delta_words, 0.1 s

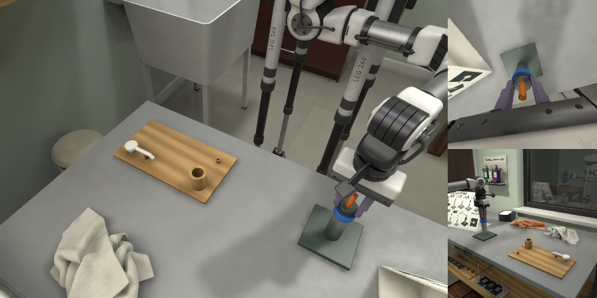R 258 536 329, 0 100 0, -81 0 59, 35. Base. Camera 678, 1 75 66, 100 -1 0

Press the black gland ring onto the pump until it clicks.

R down 4 tipaway 0 close 34 B500500500
